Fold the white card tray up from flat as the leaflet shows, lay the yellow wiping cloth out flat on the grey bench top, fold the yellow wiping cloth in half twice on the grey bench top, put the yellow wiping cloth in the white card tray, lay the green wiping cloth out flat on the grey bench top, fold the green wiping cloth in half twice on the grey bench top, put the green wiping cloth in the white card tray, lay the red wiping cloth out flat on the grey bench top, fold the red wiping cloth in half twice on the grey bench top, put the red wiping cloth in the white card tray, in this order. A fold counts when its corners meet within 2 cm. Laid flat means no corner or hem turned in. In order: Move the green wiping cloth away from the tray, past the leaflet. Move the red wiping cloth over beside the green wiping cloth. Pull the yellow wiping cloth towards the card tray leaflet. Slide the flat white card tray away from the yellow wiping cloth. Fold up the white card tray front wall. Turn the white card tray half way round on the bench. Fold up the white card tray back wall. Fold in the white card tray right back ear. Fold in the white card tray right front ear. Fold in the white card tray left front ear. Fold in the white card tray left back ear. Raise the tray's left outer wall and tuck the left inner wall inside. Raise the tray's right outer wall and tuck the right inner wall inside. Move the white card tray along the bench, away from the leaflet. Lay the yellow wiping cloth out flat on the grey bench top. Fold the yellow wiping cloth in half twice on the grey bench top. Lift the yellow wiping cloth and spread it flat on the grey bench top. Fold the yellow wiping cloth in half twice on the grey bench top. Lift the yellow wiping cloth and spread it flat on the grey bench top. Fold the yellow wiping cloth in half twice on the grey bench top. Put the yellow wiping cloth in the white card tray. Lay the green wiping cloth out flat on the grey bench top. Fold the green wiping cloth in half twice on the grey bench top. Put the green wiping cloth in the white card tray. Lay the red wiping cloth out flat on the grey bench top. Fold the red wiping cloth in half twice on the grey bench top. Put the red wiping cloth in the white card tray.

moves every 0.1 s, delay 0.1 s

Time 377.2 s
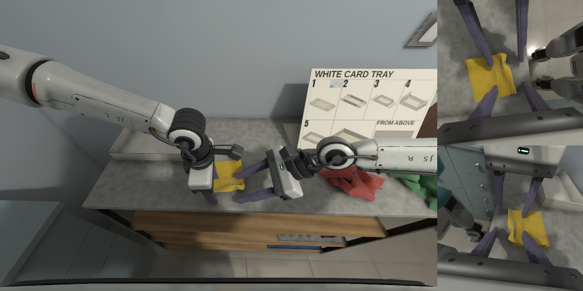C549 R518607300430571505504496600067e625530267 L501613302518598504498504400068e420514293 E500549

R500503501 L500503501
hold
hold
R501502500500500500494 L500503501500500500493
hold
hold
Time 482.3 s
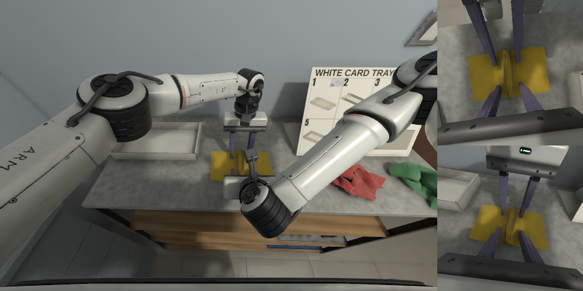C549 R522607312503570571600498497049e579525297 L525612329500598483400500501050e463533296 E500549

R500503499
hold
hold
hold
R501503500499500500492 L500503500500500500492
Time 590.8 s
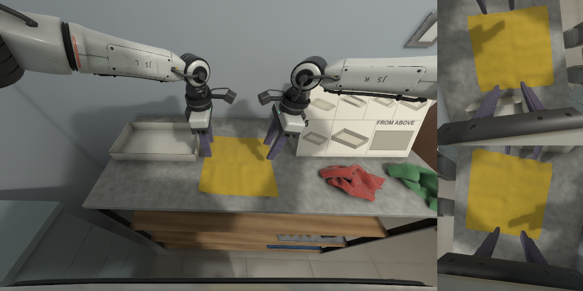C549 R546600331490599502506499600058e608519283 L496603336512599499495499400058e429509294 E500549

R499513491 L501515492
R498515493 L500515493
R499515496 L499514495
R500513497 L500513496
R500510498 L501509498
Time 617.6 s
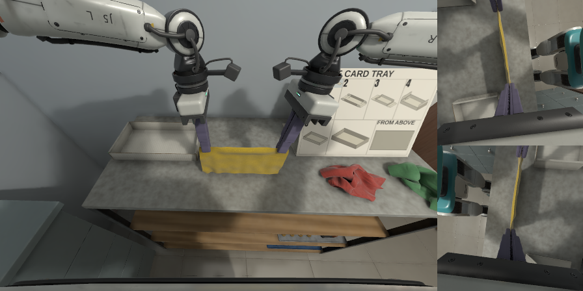C549 R546578315488599490503510599002e612510276 L496583318513599488498488401002e422498287 E500549

R501494462496500500500 L500494463496500500500
R501495463496500500500 L500495463496500500500
R501497466495500500500e509498489 L500497467495500500500
R500498468495500500500 L501498469495500500500
R500499471495500500500 L501499471495500500500
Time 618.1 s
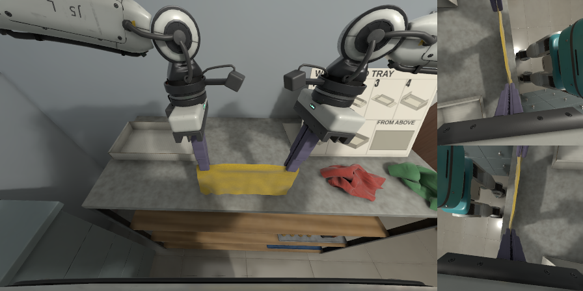C549 R547576298488598484503517599002e618510270 L496580300513598482498482402002e418494283 E500549

R499499473495500500500 L501500473496500501500
R499502474496500500500 L500503474496500500500e500497498
R500506475496500500500 L499507475496500500500
R500511479496500500500 L499510479496500500500
R500515484496500500500 L499514484496500500500
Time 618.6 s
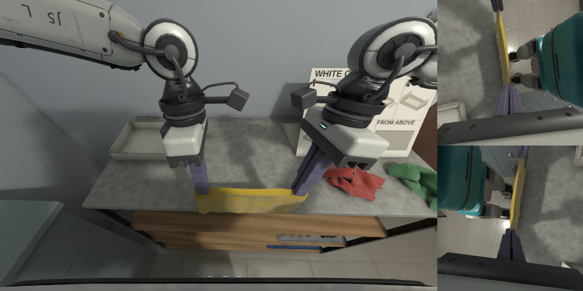C549 R547576284488597478503523597002e622511267 L496582286512596476498476403002e417492282 E500549

R500517492 L499517492
R500519498 L499519497
R500518501e499504503 L500518500
R500517502 L500517502
R500512506 L500513506
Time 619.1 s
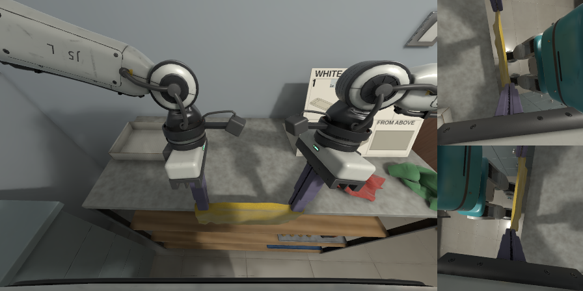C549 R547586279488596473503527596002e622515268 L496591280512595472498472404002e418496285 E500549

R500509511 L500509512500500500500
R500506519 L500506519
R500505524 L500505524e504506504
R500505527 L501505527
R501506528 L501505528
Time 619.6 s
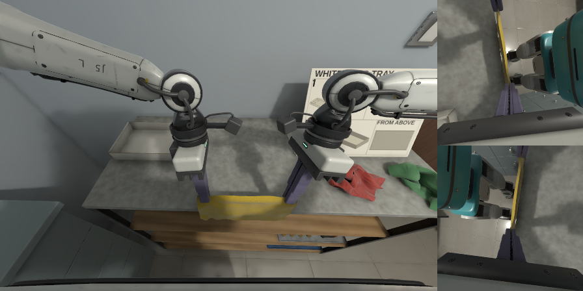C549 R547591285488596473503527596002e620516271 L496596287513595471498471404002e419501288 E500549

R501507529e490500511 L501506529
R501507529 L501506529
R501507529 L501507530
R501507530 L501509531
R501509530 L500509532
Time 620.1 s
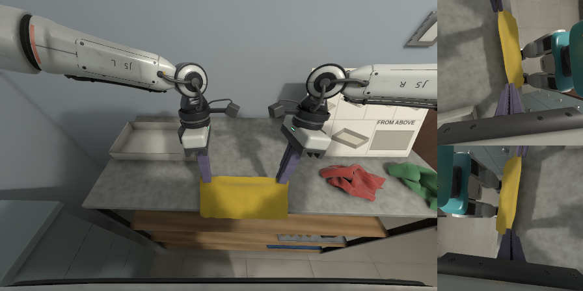C549 R547595302488595473503528596002e614518278 L497599304512595471498471404002e423506291 E500549

R501509530 L500508532
R501509530 L500508530e514510506
R501508530 L501509528
R500508529 L501509528
R500509528e483504512 L501509528
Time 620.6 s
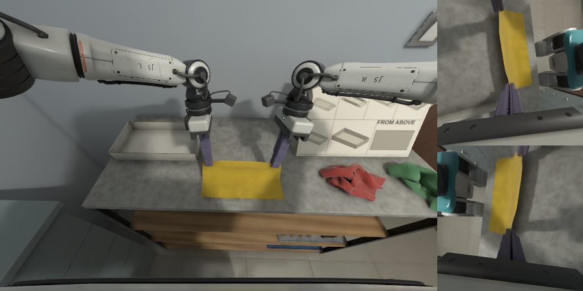C549 R547599318488595473503528596002e606521285 L497604321513595471498471404002e430513295 E500549

R501509527 L501510527
R501509526 L501510526
R501510525 L501509525
R500509522 L501508522
R500505513 L501505513
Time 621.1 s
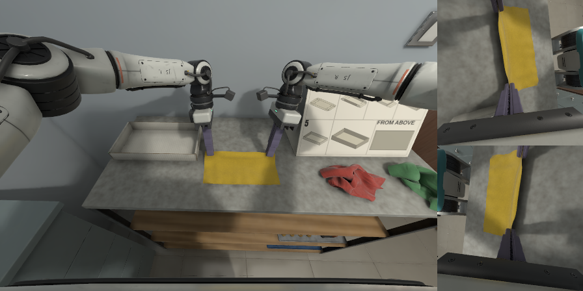C549 R548604333488595473503528596002e596526291 L497609335513595471498471404002e439523298 E500549

R500502505
L500500501
hold
hold
hold
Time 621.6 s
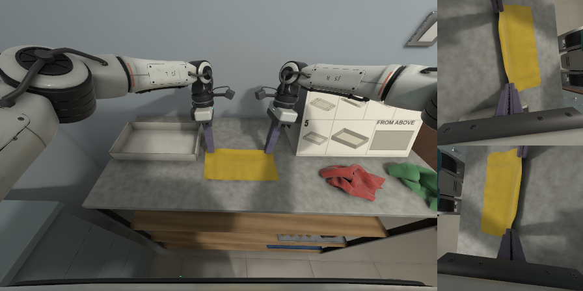C549 R547606336488596473503527596002e594527293 L497610339512595472498472404002e442525298 E500549

R500500503501500500510 L500500503501500500514
R500500507503500500523 L500500506503500500523
R500499508504500500500 L500500507504500500500
R500498507504500500535 L499499506503500500535
R500498505503500500500 L499498505503500500500
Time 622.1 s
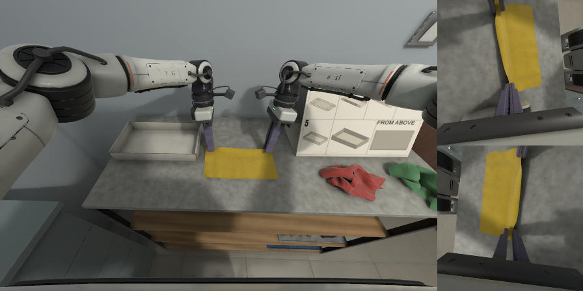C549 R548606339488597477503524597023e594527292 L497610341512596475498475403005e442525298 E500549

R500498503503500500513 L500497504504500500523
R500498503504500500500 L500497503504500500500
R500496502504500500500 L500496501504500500500
R500490500506500500500 L500491501506500500500
R499484500508500500500 L500484500508500500500
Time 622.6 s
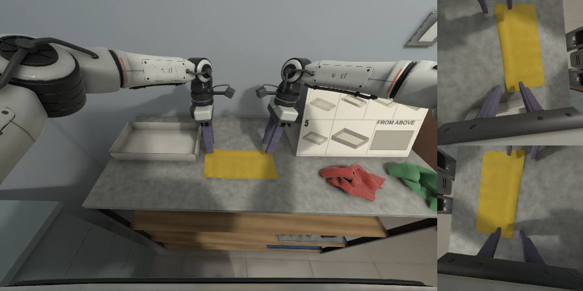C549 R548604340488598483503517598050e596525291 L497609343512597482498482402050e439522298 E500549

R499476498509500500500 L500475498509500499500
R499472497508500500500 L500472498508500499500e487471491
R500481497505500500500 L500481498505500500500
hold
hold
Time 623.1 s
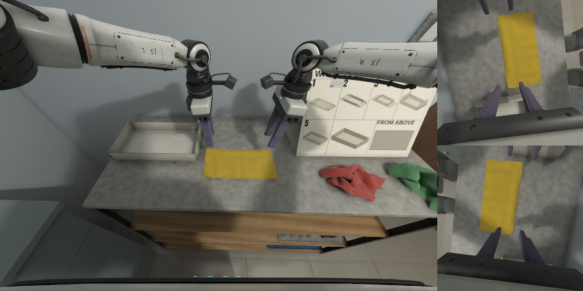C549 R547593339488599497503503600050e603518286 L497597343513599496498496400050e433509295 E500549

hold
R499500495501506501500 L500499498500505500500
R499500490502512502505e512494490 L500498495500511500505
R499501488503514502500 L500498494500513500500
R498501489503514502500 L500499494501513500500
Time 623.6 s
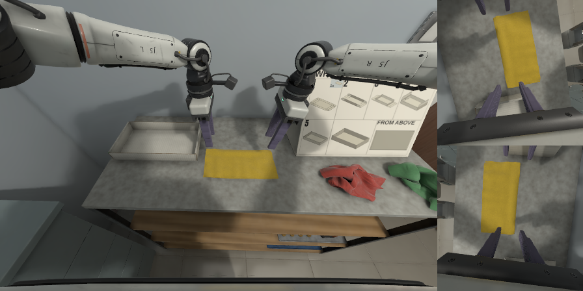C549 R547593337487599500512502599050e606516284 L497597341512599495490496401050e433509294 E500549

R498501489503514502500 L499499494501512500500
R498500490503514502505 L499499495501512500505
R497501490503513502500 L499499496500513500500
R497502490503513502500 L500500496500513500500
R497501491503514502500 L500500497500512500500
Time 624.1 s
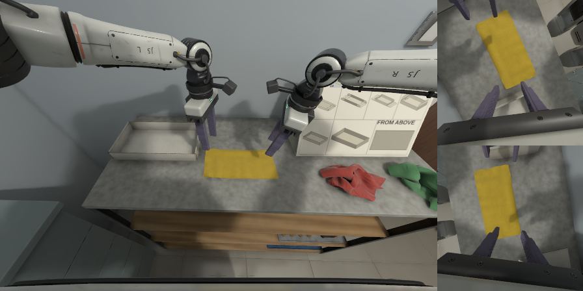C549 R546593331485598510537496593060e612515278 L498596337511599493466497406060e431509294 E500549

R497500491503514503505 L500500496501512500506
R497502491502513503500 L500500497501513499500
R497502491502514502500 L500499497501513499500
R497502492503514502500e502494496 L499500497500512500500
R496501492503514502505 L499500498500512501505
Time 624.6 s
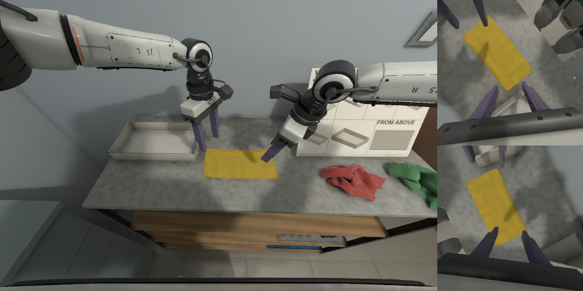C549 R545594326484597519560494580065e616514274 L498596335510599492445499417066e430510294 E500549

R496502492503514502500 L500500499501513500500
R497502494503513502500 L500500499501513500500
R497501494503513502500 L499500499500512500500
R496501494503514502506 L500500499500512500505
R496502495503514502500 L500500499501513500500
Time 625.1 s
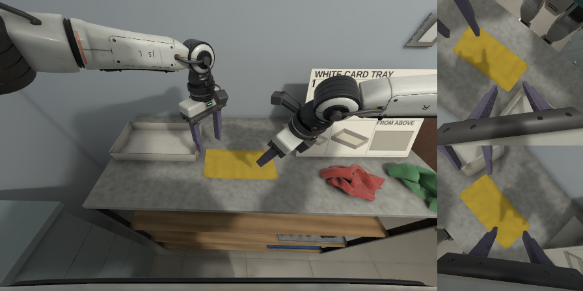C549 R543596321487595529579492561070e617513273 L498596333507599491427499432071e430511295 E500549

R496502495503513502500 L499500500501513500500
R494503495504512502500 L500500500500512500500
R492502496506511502500 L502500500499511499500
R490502497508509503500e492499507 L504501500499511499500
R488502497508509503500 L505502501499511500500
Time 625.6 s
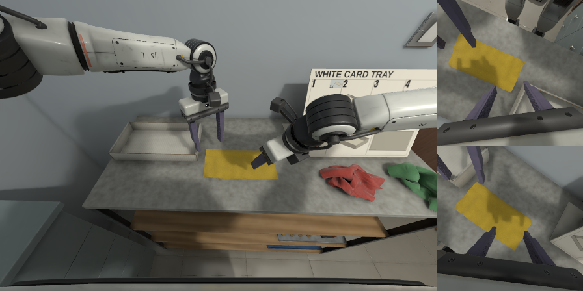C549 R540597318491592539591492540076e615513275 L498596332506599490413500451076e431513295 E500549

R487502497507509503500 L506502502498512500500
R485502498507510503500 L507502502498512500500
R485501498508510503500 L508503502499511500500
R485501498508509503500 L509505502499511499500
R485502498508509503500 L511505503499512499500
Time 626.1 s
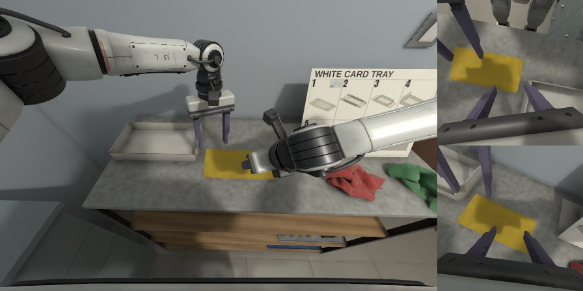C549 R533598316495584553597492522076e606514283 L501597332504599486404499471076e436516297 E500549

R486503499508509503500e471507518 L512505503499512500500
R487503499507509503500 L513505502499511500500e519504500
R489503500507510503500 L513504501499511499500
R491502501508510503500 L513504501499511499500
R493502500507509503500 L513506501499511500500
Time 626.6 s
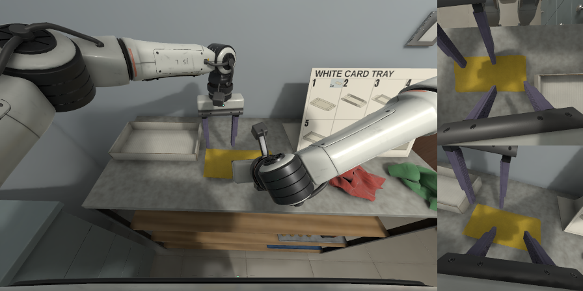C549 R525599315501576565600496504076e591519292 L507600332501598483400500493076e446520298 E500549

R495503500505505502500 L517507500500507500500
R496505500 L522508499
R496506500500500499500 L525511499
R496506500 L526512499
R497506500 L521513500
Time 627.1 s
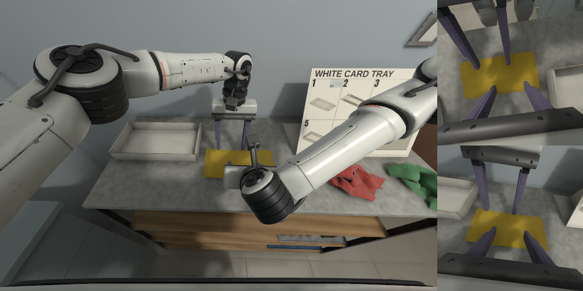C549 R522601315505571571600499495076e583524296 L517604331500598482400500503076e458525297 E500549

R498507500 L514512500
R499508500 L507512500
R499509500 L502511501
R500509500 L499509501
R500509499 L499507500
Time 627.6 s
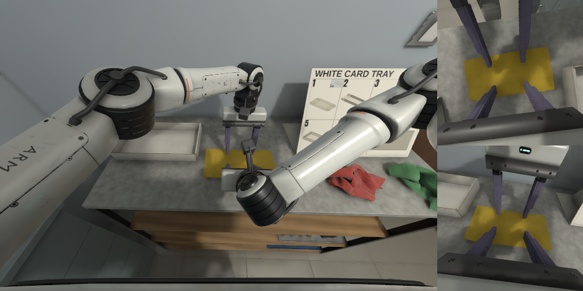C549 R521605315505571570600498495076e581527297 L524610331500598482400500503076e466531295 E500549

R500507499 L500506500
R500505500 L500505500
R500504500 L501504500
R501504500
L500503500
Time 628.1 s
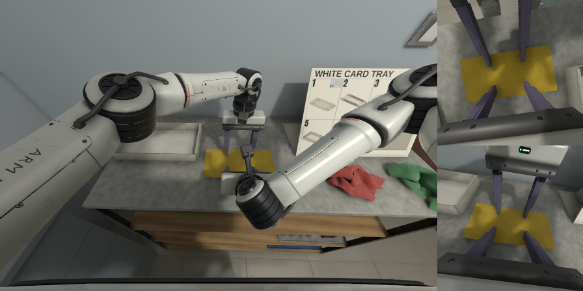C549 R521608315504571571600499495076e581529297 L524613332500598482400500503076e466532295 E500549

hold
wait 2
R500504501499500500490 L500503500499500500492
R500504501499500500490
R501504500499500500490
R501504500 L500503500500500500500
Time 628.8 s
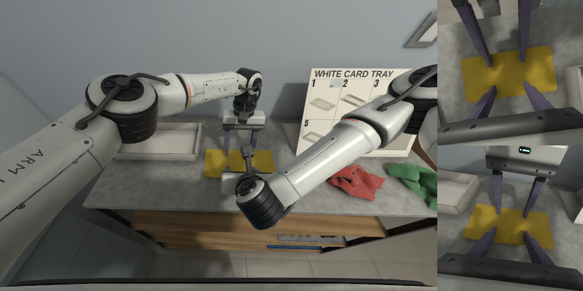C549 R521608315504570571600499495067e581529298 L524613332500598482400500503076e467533295 E500549

R501504500499500500503
hold
hold
R501504500499500499492 L500503500500500500493
hold
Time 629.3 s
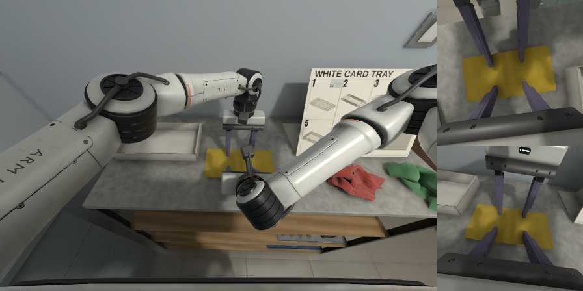C549 R521608315504570571600499495069e581530297 L524613332500598482400500503068e466532295 E500549

hold
L500503500499500500500
hold
hold
L500503500500500500505
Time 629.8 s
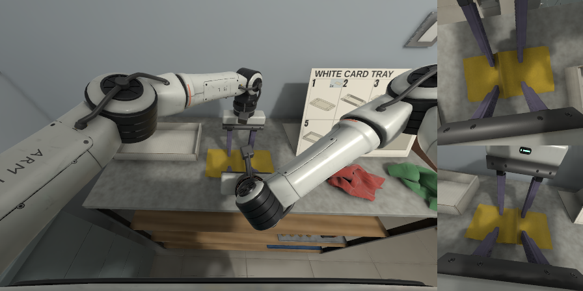C549 R521608315504570571600499495062e581530298 L524613332500598482400500503062e466532295 E500549

R501504500498500500494 L500503500500500500494
Re498497500
R501504500499500500494
hold
hold
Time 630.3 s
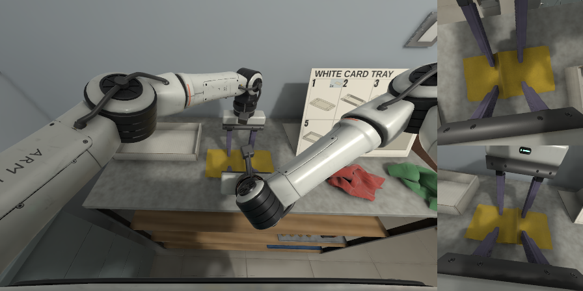C549 R521608315504570571600499495057e581529297 L524613332500598483400500503056e466532295 E500549

hold
R501504500499500499492 L500503500499500500493
hold
hold
hold
R501504500498500500494 L500503500500500500493
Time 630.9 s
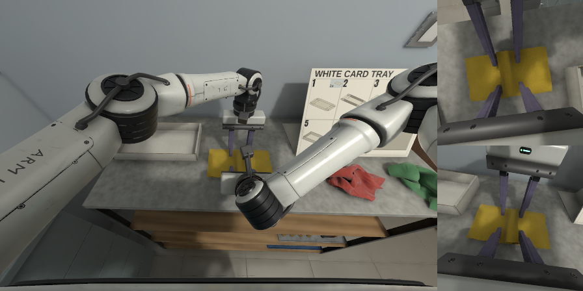C549 R521608315504570571600499495048e580529298 L524613332500598482400500503049e467533295 E500549

hold
hold
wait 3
R501504499499500500494 L500503500499500500495
hold
hold
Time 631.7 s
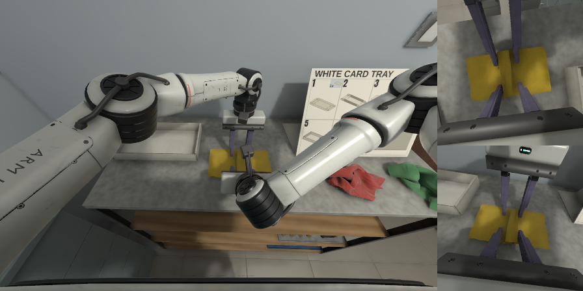C549 R521608315504570571600499495043e581529297 L524613332500598482400500503043e467533295 E500549

hold
hold
hold
R501504500499500500494 L500503500500500500494
hold
hold
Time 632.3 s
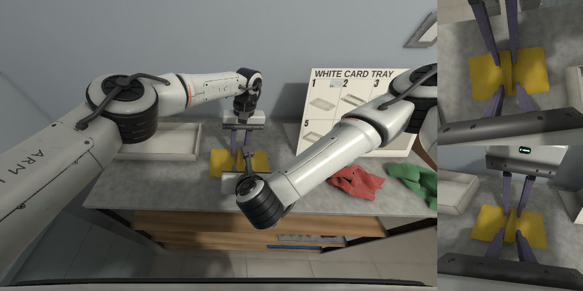C549 R521608315504570571600499495032e581529297 L524613332500598482400500503033e467533295 E500549

hold
R501504500499500499494 L500503499500500500493
hold
L500503500
hold
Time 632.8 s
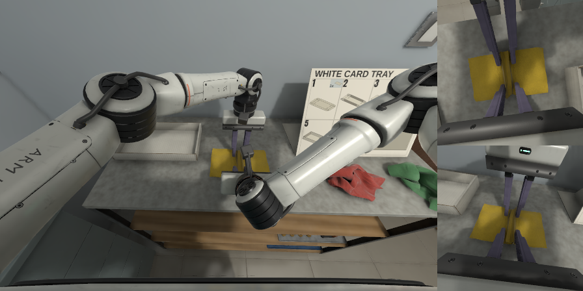C549 R521608315505570571600498495027e581529297 L524613332500599483400500503026e466532295 E500549

R500504499499500500493 L500503500499500500495
hold
R500504499
hold
R500504499498500500493 L500502499500500500493
R500503499 L500501499
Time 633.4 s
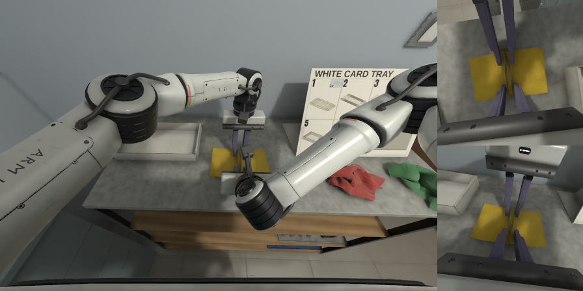C549 R521608315505570571600499495021e580529298 L524613332500598482400500503022e466533295 E500549

R500501500499500500493 L500500500499500500494
R500500500 L500499500
R500499500499500500495 L500498500500500500495
R500498499 L500497500
R500497499 L500496500
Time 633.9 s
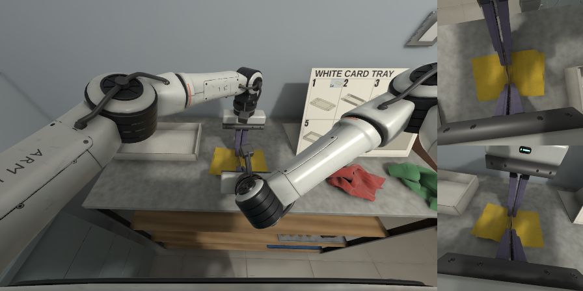C549 R521608315505571571600498495005e581529297 L524613331500598482400500503005e466532295 E500549

R500496500 L500495500
R500496501 L500496500
L500498500
hold
hold
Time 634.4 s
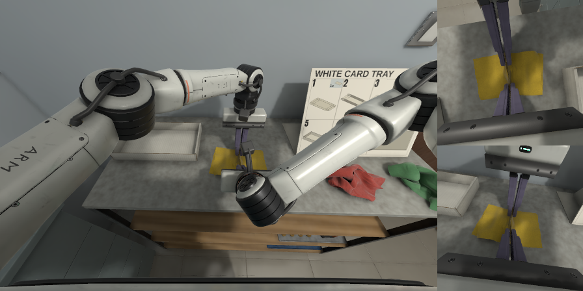C549 R521606315505571570600498495005e581528297 L524611331500598482400500503005e466531295 E500549

R500503500 L500504501
R499506500500500500515 L500507501500500500514
R500506500500500500503 L500506500500500500503
R500503500500500500507 L500503500500500500507
hold
R500501500 L500501500
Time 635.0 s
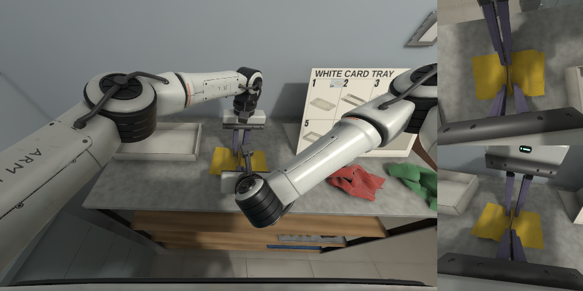C549 R521608315505571570600498495012e581529297 L524613331500598482400500503019e466532295 E500549

hold
hold
hold
R501501499500499500506 L501501500500500500506
Re498497500
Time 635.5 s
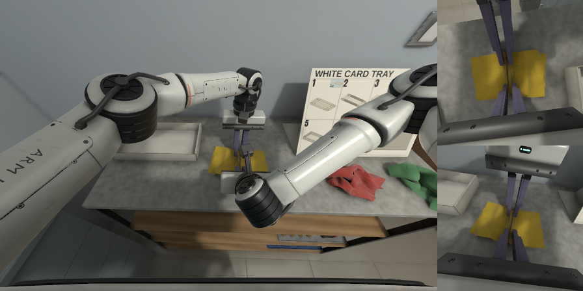C549 R521608315505571570600498495012e581529297 L524613331500598482400500503012e466532295 E500549

R501502500500500500506 L500502501500500500506
R500503500
R500503500499500500507 L499502500500500500507
R500503500499500500500
R500503500499500500507 L499502500500500500507
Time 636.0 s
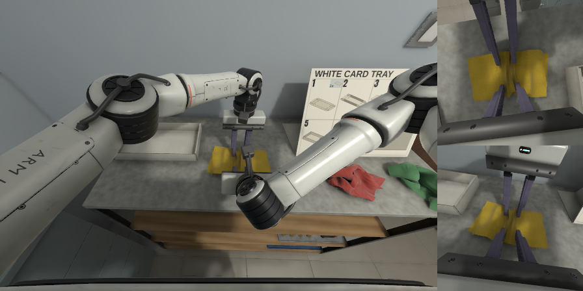C549 R521608315504571571600499495030e581529297 L524613332500598482400500503031e467533295 E500549

hold
R500503500499500500508 L500502500500500500507
hold
R500503500500500500507 L499502500500500500507
hold
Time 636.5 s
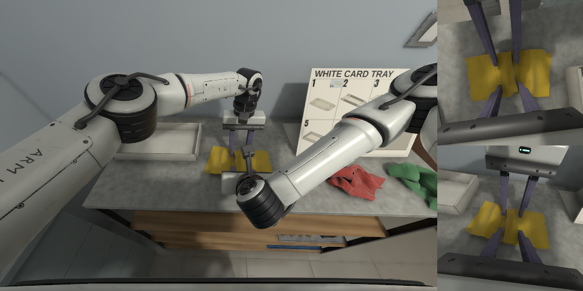C549 R521608315504571571600499495044e581529297 L524613332500598482400500503044e466532295 E500549

R501503500499500499507 L499502501499500500507
hold
R500503500499500500508 L500502500500500500507
hold
R500503500499500500507 L499502500500500500507
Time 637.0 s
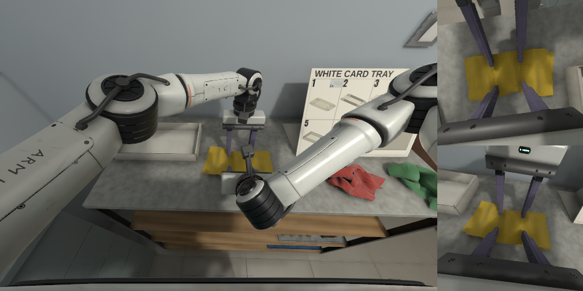C549 R521608315504570571600499495064e581529297 L524613332500598482400500503064e466533295 E500549

hold
R500503500499500499508 L499502501500500500507
hold
hold
hold
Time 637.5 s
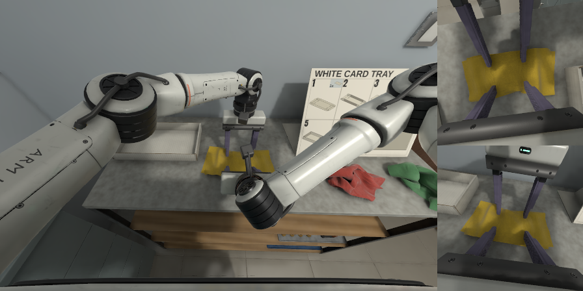C549 R521608315505570571600499495078e580529297 L524613332500598483400500503077e466532295 E500549

R500498500 L500497500
R500493500 L500492500
R500489501500500500500 L500488500
R500487501e502489498 L500487500
R500487501 L500488500
R500489500 L500489499
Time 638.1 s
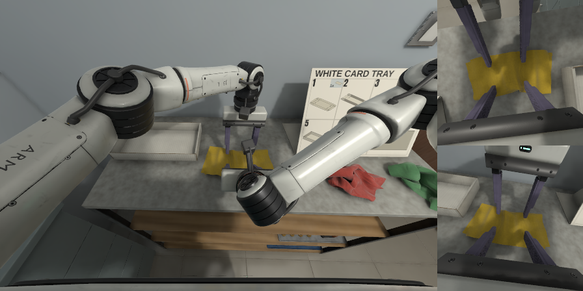C549 R521605315505571570600498495078e582526297 L524609331500598483400500503078e466530295 E500549

R500493500 L500493499
hold
hold
hold
L500500500
L499500500
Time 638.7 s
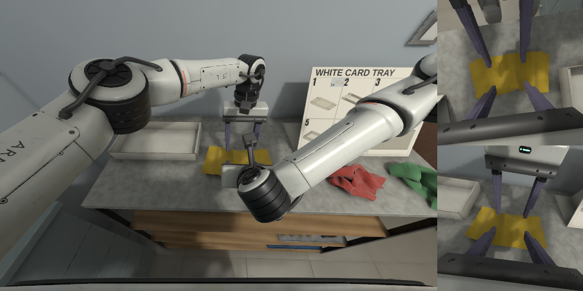C549 R521600315505571570600498495078e582523296 L524605331500598482400500503078e465528295 E500549

L494502502501502500500
L489503504502503500492
L487504504503503500500e484492504
L488505503503503500500
L491506502503504500500
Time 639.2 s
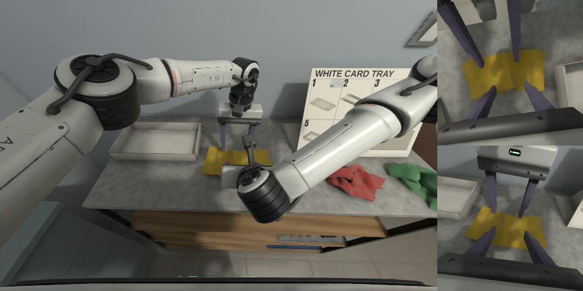C549 R521601315505571570600498495078e582524296 L519608332499599486400500507077e460527296 E500549

L494507501503504500500
L498506500
L499507500
L500509500
L500509500
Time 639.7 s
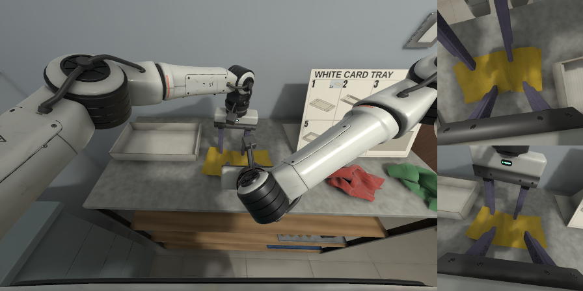C549 R521602315505571570600498495078e582524296 L517612333499599489401500511070e456527297 E500549

L500507500
L500505500500500500506
L500503500
hold
hold
hold
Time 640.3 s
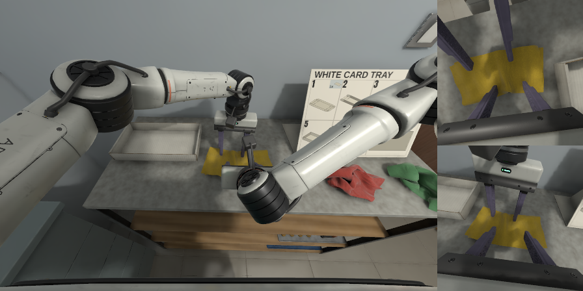C549 R521602315505571570600498495078e582524297 L517614333499599489401500511070e457529297 E500549

hold
L499502500500500500505
hold
L499502500499500500506
hold
